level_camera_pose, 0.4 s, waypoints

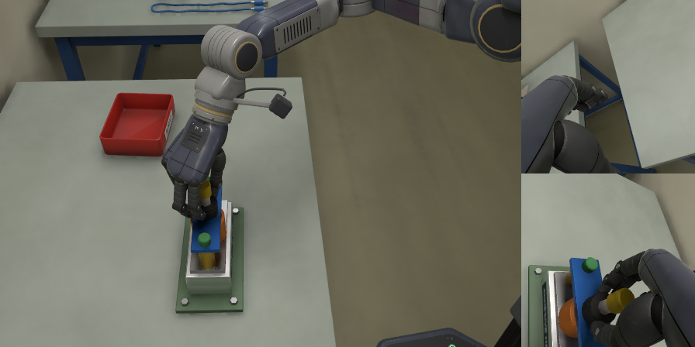R -93 612 540, 0 100 0, -54 0 -84, 27, tips 14 26 124, 24 69 125, 6 67 125, -10 40 58, -21 40 53. L 115 484 78, 0 100 0, 98 0 18, 96, tips 15 12 123, 21 -106 124, 4 -106 125, -13 -107 122, -28 -104 102. Base. Camera 760, -1 71 70, 100 1 0
R477653385500600500446500416027t500500500i500500500m500500500r500500500l500500500 L529621269500600500598500518096t500500500i500500500m500500500r500500500l500500500 B500500500

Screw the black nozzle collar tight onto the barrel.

R477653385500600500407500463012t504531489i498483495m500485494r499501499l500501499
